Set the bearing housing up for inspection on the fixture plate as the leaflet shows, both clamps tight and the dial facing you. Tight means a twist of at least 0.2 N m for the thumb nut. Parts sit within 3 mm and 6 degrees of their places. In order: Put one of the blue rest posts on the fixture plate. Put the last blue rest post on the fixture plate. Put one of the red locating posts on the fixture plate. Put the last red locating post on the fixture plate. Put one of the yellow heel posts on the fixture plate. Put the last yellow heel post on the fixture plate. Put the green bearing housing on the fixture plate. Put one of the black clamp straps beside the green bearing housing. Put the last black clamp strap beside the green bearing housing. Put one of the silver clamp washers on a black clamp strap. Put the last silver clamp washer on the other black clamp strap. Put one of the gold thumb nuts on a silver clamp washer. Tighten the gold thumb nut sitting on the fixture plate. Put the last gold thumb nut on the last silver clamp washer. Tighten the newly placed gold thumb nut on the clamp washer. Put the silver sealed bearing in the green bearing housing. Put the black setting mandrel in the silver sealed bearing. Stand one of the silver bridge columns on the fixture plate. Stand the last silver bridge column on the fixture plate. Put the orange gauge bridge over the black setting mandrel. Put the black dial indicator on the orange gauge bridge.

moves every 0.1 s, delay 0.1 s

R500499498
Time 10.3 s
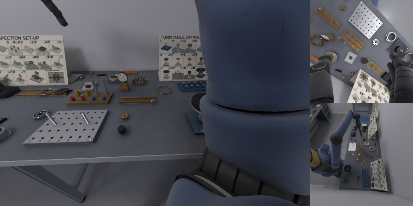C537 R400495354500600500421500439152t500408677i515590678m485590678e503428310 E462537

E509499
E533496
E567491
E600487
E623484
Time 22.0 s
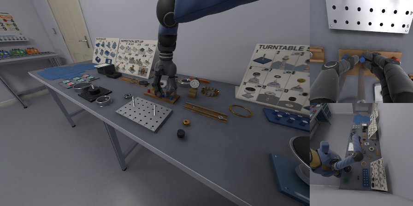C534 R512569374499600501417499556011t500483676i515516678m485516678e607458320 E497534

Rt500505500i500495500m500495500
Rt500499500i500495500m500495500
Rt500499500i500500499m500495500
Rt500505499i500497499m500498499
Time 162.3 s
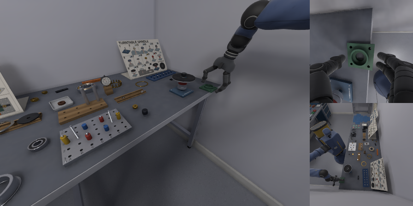C534 R592570404485597520558525423089t500443677i515555678m485555678e661485293 E497534

R499500499
hold
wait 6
R499499500t500501500i500499500m500499500
R499501501t500504500i500497500m500497500e503508503
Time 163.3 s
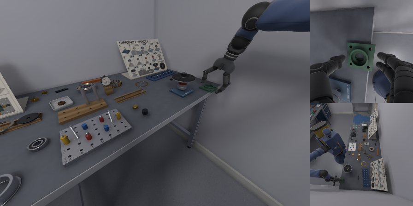C534 R592571404484597520560526424089t500443677i515555678m485555678e662486292 E497534

R499503501501500500500t500501500i500499500m500500499e505513505
R500504500t500504500i500497500m500497500e507514505
R500503499t500501500i500499500
R499503498t500503500i500498500m500497500
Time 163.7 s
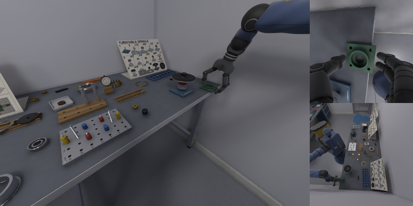C534 R592572405484596521560526424085t500446677i515553678m485554678e663490293 E497534

R499502499t500499500i500499500m500499500
Rt500499500i500499500
R499500499t500499500i500501500
R499500499
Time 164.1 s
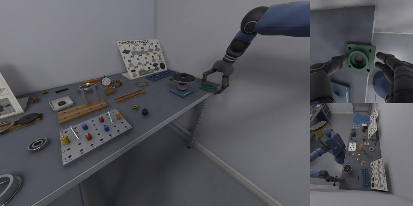C534 R592574405483596521560526424083t500447677i515552678m485552678e664491294 E497534

hold
hold
hold
Rt500505500i500495500m500495500
hold
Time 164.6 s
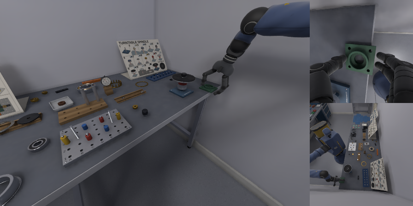C534 R592574405483596521560526424083t500447677i515552678m485552678e664491294 E497534

Rt500505500i500495500m500495500
Rt500505500i500495500m500495500
Rt500505500i500495500m500495500
Rt500500499i500495500m500499500
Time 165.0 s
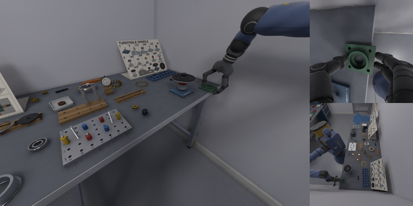C534 R592574405483596521560526424073t500451677i515547678m485547678e664491294 E497534

Rt500503500i500498500m500498500
Rt500511498i500493499m500492499
Rt500519497i500487498m500486498
Rt500521496i500485497m500484497
Rt500522496i500484497m500483497
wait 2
R500497498500499499500
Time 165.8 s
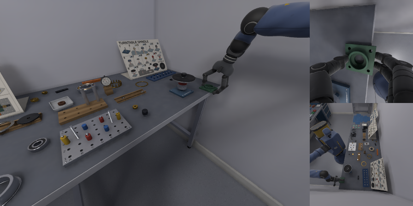C534 R592574405483596521560527424068t500454676i515544678m485544678e664492294 E497534

hold
hold
R499497499
hold
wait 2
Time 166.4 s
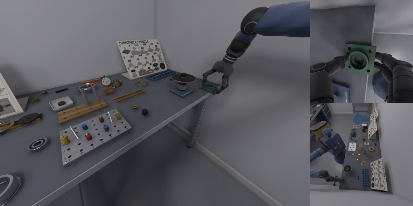C534 R592574405484596521561526425067t500454676i515544678m485544678e664491294 E497534

hold
hold
Rt500518496i500486498m500486498
Rm500486498
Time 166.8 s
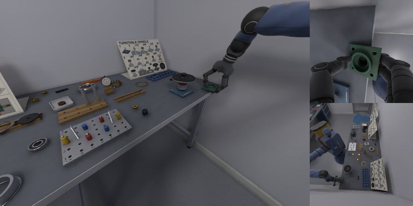C534 R592574405483596521561527425049t500463675i515535676m485535676e664491293 E497534

Rt500518496
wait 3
Rt500517497i500490499m500489499
Rt500508499i500495500m500495500
Rt500499500i500499500m500499500
Rt500498500i500501500m500501500
hold
hold
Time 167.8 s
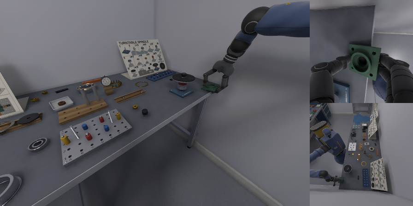C534 R592574405483596521560527425052t500461676i515535677m485536677e664492293 E497534

Rt500499499i500501499m500500499
Rt500497499i500503499m500502499
Rt500497500
Ri500502500m500502500
Rt500497500i500502500m500502500
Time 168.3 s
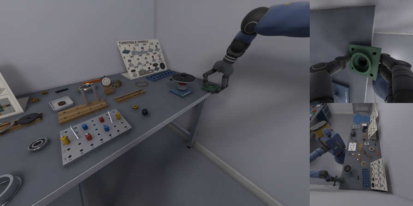C534 R592574405484596521561527425057t500459675i515539676m485538677e664491294 E497534

Rt500495501i500505501m500505501
Rt500494501i500506501m500506501
Rt500498501i500505501m500506501
Rt500498501i500505501m500506501
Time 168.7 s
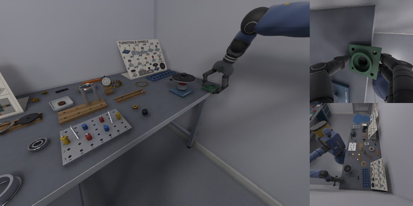C534 R592574405484596521561527425068t500454676i515544677m485544677e664491294 E497534

Rt500498500i500505501m500505500
Ri500505500m500505500
Rt500493500i500509500m500509500
Ri500508500m500508500
